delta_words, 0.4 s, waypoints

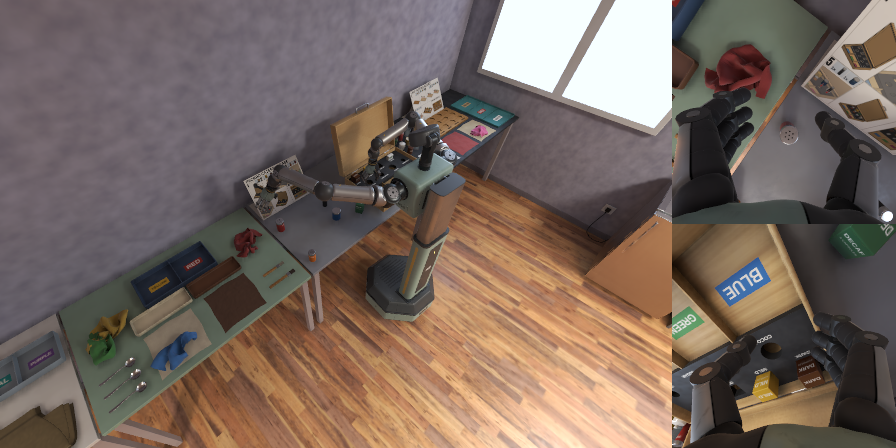R 232 1461 1650, 0 100 0, -95 0 -32, 65, tips 0 -42 145, 23 41 146, 0 41 147, -23 41 147. L -454 1355 1333, -45 88 13, 29 0 96, 74, tips 0 47 145, 23 -45 146, 0 -45 146, -23 -45 146. Base. Camera 1618, -1 76 65, 100 1 0

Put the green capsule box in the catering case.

R left 46 down 2 near 88 cw 26 open 3t500498500i500502500m500501500r500501500 L right 0 tipaway 0 open 1t500500500i500500500m500500500r500500500 B500500500
